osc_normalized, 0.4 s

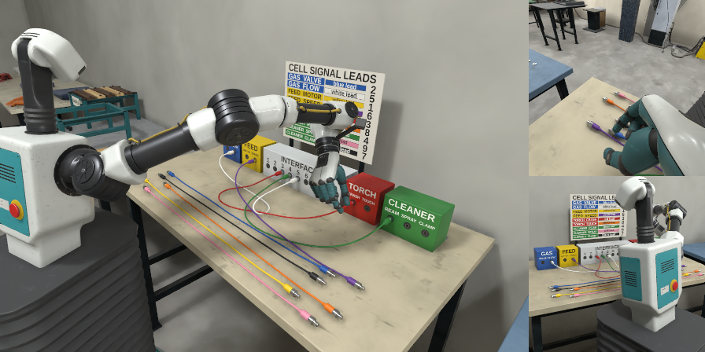R 356 -670 160, -5 -50 -87, -99 13 -1, 13, tips 15 27 124, 15 67 126, 6 43 74, -10 40 66, -22 39 59. Base. Camera -411 -844 587, 81 42 -42, 46 -89 1

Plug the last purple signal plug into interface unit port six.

[-0.187, -0.073, -0.348, 0.010, 0.010, -0.222, 0.73, 0.000, 0.000, 0.000, 0.000, 0.000, 0.000, 0.000, 0.000, 0.000, 0.000, 0.000, 0.000, 0.000, 0.000, 0.000, 0.000, 0.000, 0.000]
